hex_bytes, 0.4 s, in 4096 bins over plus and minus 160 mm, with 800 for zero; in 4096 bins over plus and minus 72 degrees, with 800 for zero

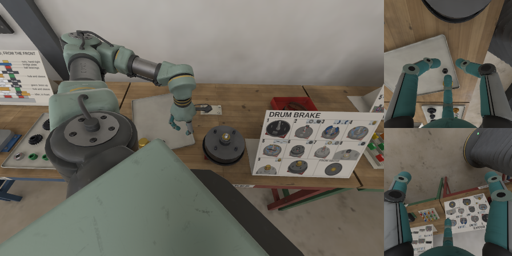R 523 221 -147, 0 100 0, -67 0 74, 142, tips 0 -82 147, 71 41 147, -71 41 147. L -31 518 377, 0 100 0, 48 0 -88, 35, tips 0 26 147, 22 -13 147, -22 -13 147. Base. Head 48 54. Camera 680, 0 81 59, 100 0 0

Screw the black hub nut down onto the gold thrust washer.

8008057FF8008008000008008008008008008008008008005AD64C9A3800800800C18800800800800800800800800800800800800800800
